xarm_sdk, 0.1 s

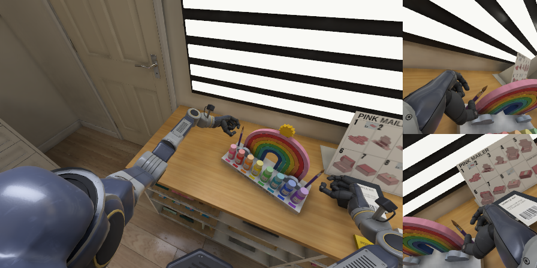R 541 -277 118, 51 73 -45, 82 -57 0, 14, tips 17 26 107, 17 68 108, 6 44 74, -10 40 66, -21 39 60. L 669 80 118, -15 -88 -45, -99 17 0, 14, tips 17 -26 106, 17 -68 107, 6 -43 74, -10 -40 66, -22 -39 60. Base. Camera 108 32 653, 64 28 -72, 40 -92 0
right.set_servo_cartesian([541.5, -276.6, 117.8, -179.4, -63.2, 54.5])
right.set_gripper_position(126)
right.move_thumb(16.9, 26.4, 106.9)
right.move_index(17.5, 67.6, 108.0)
right.move_middle(6.1, 43.6, 74.5)
right.move_ring(-9.6, 40.0, 65.9)
right.move_little(-20.8, 39.1, 59.9)
left.set_servo_cartesian([668.7, 80.4, 118.4, 179.9, -63.1, -99.5])
left.set_gripper_position(126)
left.move_thumb(17.1, -26.2, 106.3)
left.move_index(17.2, -67.5, 107.5)
left.move_middle(6.2, -43.3, 73.9)
left.move_ring(-9.7, -40.0, 65.9)
left.move_little(-21.5, -39.1, 59.6)
base.move(0.0, 0.0, 0.0)

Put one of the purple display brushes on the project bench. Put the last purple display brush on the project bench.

right.set_servo_cartesian([548.9, -266.2, 112.2, -179.3, -63.2, 54.5])
right.set_gripper_position(125)
right.move_index(16.6, 67.5, 107.8)
right.move_middle(6.1, 43.6, 74.6)
right.move_ring(-9.7, 40.0, 65.6)
right.move_little(-20.6, 39.1, 60.1)
left.set_servo_cartesian([667.4, 71.7, 113.4, 180.6, -62.9, -99.7])
left.move_thumb(17.0, -26.0, 106.3)
left.move_index(16.8, -67.3, 107.4)
left.move_middle(6.2, -43.3, 74.0)
left.move_ring(-9.7, -40.0, 66.0)
left.move_little(-21.4, -39.1, 59.7)
base.move(0.1, 0.0, 0.0)
